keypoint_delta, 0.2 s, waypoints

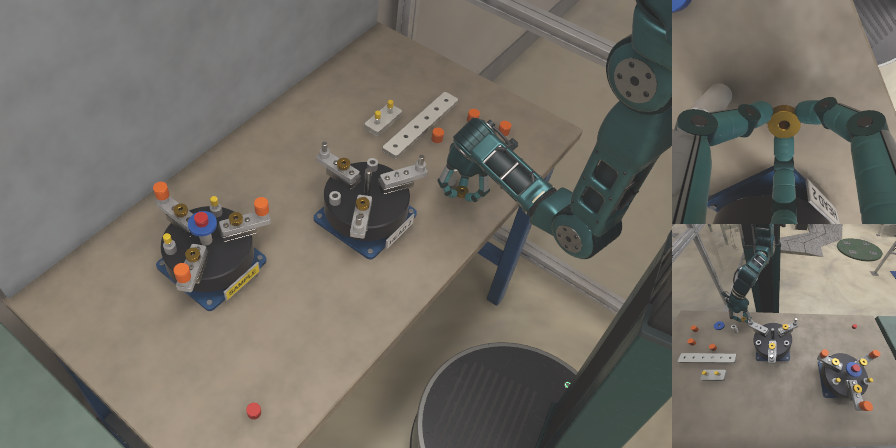R 289 1169 979, 0 100 0, -27 0 -96, 22, tips 0 -20 152, 17 10 152, -16 9 152. Camera 1221, 1 80 60, 100 -1 0

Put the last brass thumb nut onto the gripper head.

R500464499495501485506500513t500511495i485492492m514492492
